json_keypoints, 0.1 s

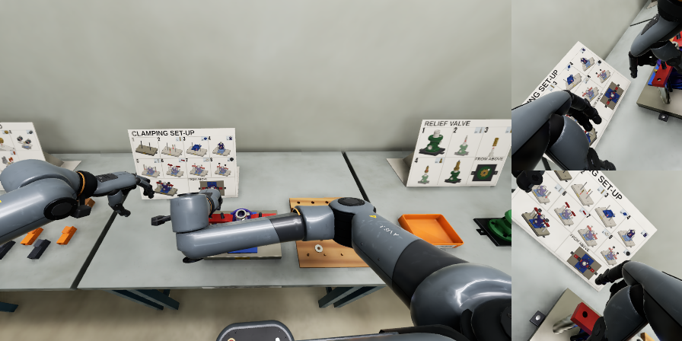R 450 120 151, 0 -6 -100, 100 -4 1, 70, tips 17 -12 122, 29 105 124, 6 44 79, -13 41 66. L 459 321 222, 0 0 -100, -85 53 0, 57, tips 17 -10 124, 27 -84 125, 6 -84 125, -13 -40 67. Base. Head -4 47. Camera 130 -5 688, 68 -4 -73, -6 -100 0
{"right": {"points": [450.0, 127.1, 271.2, 405.3, 121.3, 151.2, 495.5, 117.9, 151.7], "thumb": [16.6, -11.9, 122.2], "index": [29.0, 105.5, 123.7], "middle": [5.6, 44.3, 79.0], "ring": [-13.1, 40.6, 66.5]}, "left": {"points": [459.5, 320.9, 342.5, 426.3, 341.2, 222.6, 492.0, 300.5, 222.4], "thumb": [16.6, -9.9, 123.8], "index": [26.9, -83.7, 124.8], "middle": [5.6, -83.7, 124.8], "ring": [-13.1, -40.0, 66.7]}, "base": [0.0, 0.0, 0.000], "head": [-0.064, 0.819]}

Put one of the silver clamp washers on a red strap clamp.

{"right": {"points": [450.0, 127.1, 271.2, 405.2, 121.3, 151.2, 495.6, 117.8, 151.7], "thumb": [16.8, -12.5, 122.3], "index": [29.2, 104.9, 124.3], "middle": [5.6, 43.3, 75.0], "ring": [-13.3, 40.6, 66.6]}, "left": {"points": [459.5, 320.9, 342.5, 426.3, 341.1, 222.6, 492.0, 300.5, 222.4], "thumb": [16.7, -9.4, 123.8], "index": [26.8, -83.9, 124.8], "middle": [5.6, -84.2, 124.8], "ring": [-13.1, -39.9, 66.8]}, "head": [-0.065, 0.819]}
